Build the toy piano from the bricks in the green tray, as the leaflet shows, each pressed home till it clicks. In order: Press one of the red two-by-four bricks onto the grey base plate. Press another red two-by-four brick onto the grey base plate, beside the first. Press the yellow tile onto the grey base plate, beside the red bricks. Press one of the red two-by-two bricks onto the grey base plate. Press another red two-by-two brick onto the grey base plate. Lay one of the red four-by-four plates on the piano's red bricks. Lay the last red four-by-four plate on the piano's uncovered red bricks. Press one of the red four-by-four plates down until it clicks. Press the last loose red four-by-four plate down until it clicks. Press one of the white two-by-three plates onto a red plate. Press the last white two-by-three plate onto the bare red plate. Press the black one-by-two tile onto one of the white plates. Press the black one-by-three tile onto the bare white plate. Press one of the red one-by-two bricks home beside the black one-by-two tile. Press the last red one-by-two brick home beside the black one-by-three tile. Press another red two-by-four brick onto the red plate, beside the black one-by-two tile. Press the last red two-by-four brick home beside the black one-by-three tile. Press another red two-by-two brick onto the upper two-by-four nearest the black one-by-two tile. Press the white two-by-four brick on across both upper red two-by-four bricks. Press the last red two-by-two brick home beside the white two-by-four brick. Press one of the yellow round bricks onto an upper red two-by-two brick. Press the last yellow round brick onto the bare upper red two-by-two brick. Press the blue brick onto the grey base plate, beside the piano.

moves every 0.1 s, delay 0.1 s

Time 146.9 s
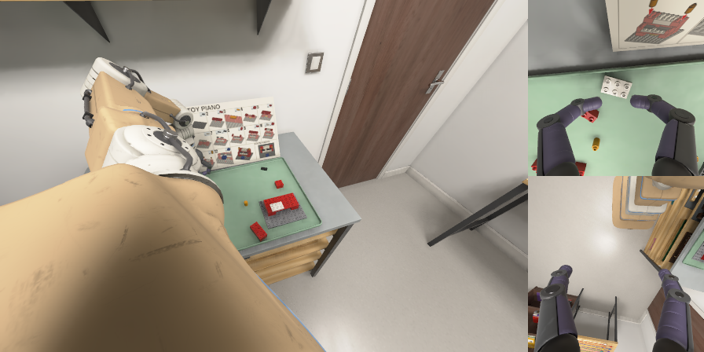C545 R585542223500600500446500584126t500426646i500574647e586475168 L426638389499600500599501513037t500527630i500473630e422530348 E558546

L500502500500515500500
L500501500500507500500
L500499499
hold
hold
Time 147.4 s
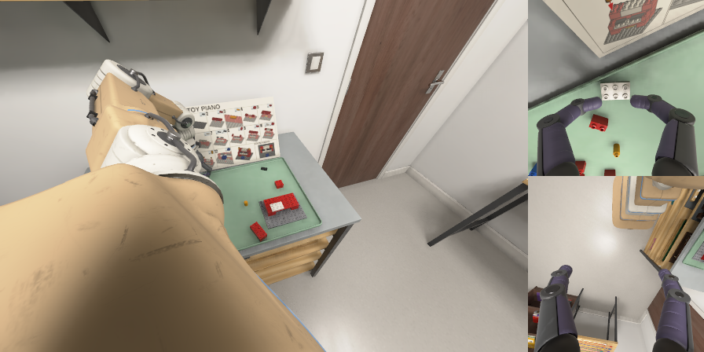C545 R585542223500600500446500584126t500426646i500574647e586475168 L426639389499600499600501493037t500527630i500473630e423530348 E558546

L499503498501500499500
L499509499
L500510499
L499509499
L500505499
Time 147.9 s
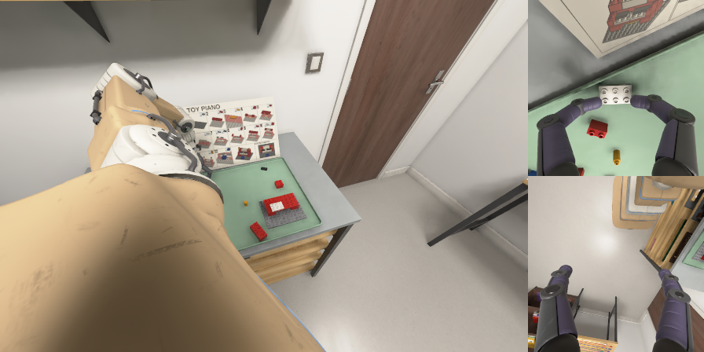C545 R585542223500600500446500584126t500426646i500574647e586475168 L425644389500600500600500493037t500527630i500473630e424533349 E558546

L500502498
L500500499
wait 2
Li500499501
Lt500495500i500504501
hold
